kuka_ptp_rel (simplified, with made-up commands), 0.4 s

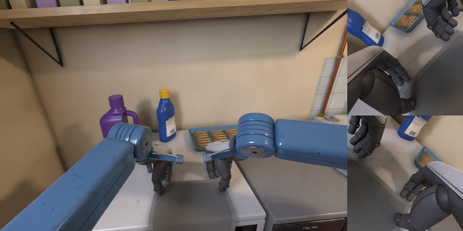R joints 33 13 -70 91 2 -73 63, 651 100 24, 1 -1 -100, 99 14 1, 43, tips 21 35 177, 30 98 178, 6 99 178, -18 100 173, -39 102 155. L joints 5 32 -19 101 28 -58 5, 662 291 22, -1 1 -100, -95 30 1, 42, tips 22 -35 176, 30 -98 178, 6 -99 178, -17 -100 173, -39 -103 155. Torso joints 617. Camera 206 256 471, 92 -4 -39, -6 -100 -6

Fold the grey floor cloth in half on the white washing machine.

R: PTP_REL {A1 -0.09, A2 -0.04, A3 -0.01, A4 -0.26, A5 -0.08, A6 0.24, A7 0.01}
R: GRIP(35.6)
R: SET_thumb({thumb_x 0.0, thumb_y 5.8, thumb_z 0.1})
R: SET_index({index_x 0.0, index_y -5.2, index_z 0.0})
R: SET_middle({middle_x 0.0, middle_y -4.3, middle_z 0.1})
R: SET_ring({ring_x 0.1, ring_y -5.1, ring_z -0.1})
R: SET_little({little_x 0.0, little_y -5.6, little_z 0.0})
L: PTP_REL {A1 0.06, A2 0.00, A3 -0.01, A4 -0.07, A5 0.06, A6 -0.01, A7 -0.03}
L: GRIP(38.3)
L: SET_thumb({thumb_x -0.2, thumb_y -4.0, thumb_z -0.2})
L: SET_index({index_x 0.0, index_y 4.8, index_z -0.9})
L: SET_middle({middle_x 0.0, middle_y 4.4, middle_z 0.0})
L: SET_ring({ring_x 0.0, ring_y 4.4, ring_z 0.0})
L: SET_little({little_x -0.1, little_y 4.8, little_z 0.0})
